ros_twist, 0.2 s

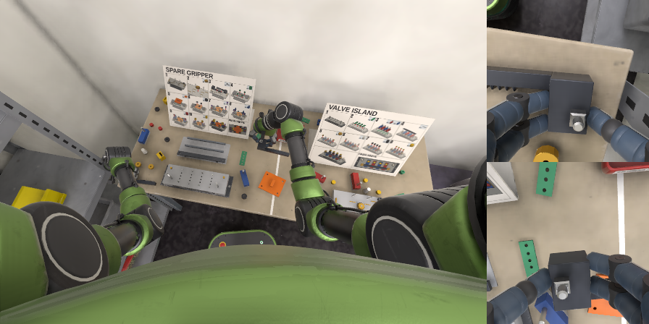R 538 -119 141, 0 1 -100, -30 -95 -1, 27, tips 0 -21 144, 12 24 146, -12 24 146. L 470 503 24, 0 0 -100, 20 98 0, 27, tips 0 23 144, 12 -22 146, -12 -21 146. Base. Head -4 67. Camera 93 -3 965, 39 -3 -92, -7 -100 0

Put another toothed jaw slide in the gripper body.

right_twist: {linear: {x: 0.000, y: 0.000, z: 0.000}, angular: {x: 0.00, y: 0.00, z: 0.00}}
right_gripper: {position: 0.012}
right_thumb: {thumb_x: 0.000, thumb_y: 0.000, thumb_z: 0.000}
right_index: {index_x: 0.000, index_y: 0.000, index_z: 0.000}
right_middle: {middle_x: 0.000, middle_y: 0.000, middle_z: 0.000}
left_twist: {linear: {x: 0.000, y: -0.006, z: 0.007}, angular: {x: 0.00, y: 0.00, z: 0.00}}
left_gripper: {position: 0.013}
left_thumb: {thumb_x: 0.000, thumb_y: 0.000, thumb_z: 0.000}
left_index: {index_x: 0.000, index_y: 0.000, index_z: 0.000}
left_middle: {middle_x: 0.000, middle_y: 0.000, middle_z: 0.000}
cmd_vel: {linear: {x: 0.000, y: 0.000}, angular: {z: 0.00}}
head: {pan: 0.00, tilt: 0.00}
